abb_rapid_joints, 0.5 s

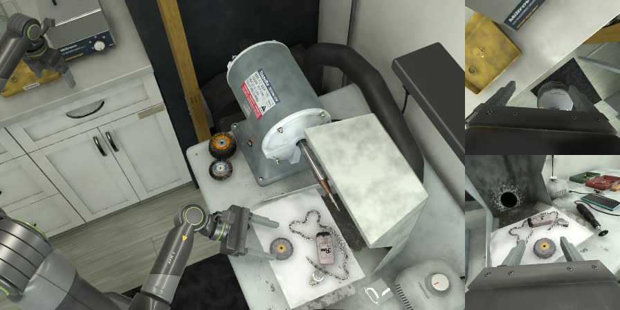R joints -5 22 98 -41 -79 -98, 411 -544 953, 24 -86 -44, -96 -27 0, 72. L joints 45 9 61 11 -105 6, 641 233 995, 0 0 -100, 0 -100 0, 110. Torso joints 874. Camera -10 -759 2151, 43 29 -85, 40 -91 -10
T_ROB_R: MoveAbsJ [-5.4,21.8,98.4,-40.9,-78.5,-98.1], vmax, fine, tool0;
T_ROB_R: g_MoveTo 72.0;
T_ROB_L: MoveAbsJ [45.0,9.4,61.0,11.1,-104.8,6.4], vmax, fine, tool0;
T_ROB_L: g_MoveTo 110.0;
Set_torso [874.1];

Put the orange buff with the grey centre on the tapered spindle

T_ROB_R: MoveAbsJ [-2.9,10.3,104.2,-44.6,-70.8,-112.9], vmax, fine, tool0;
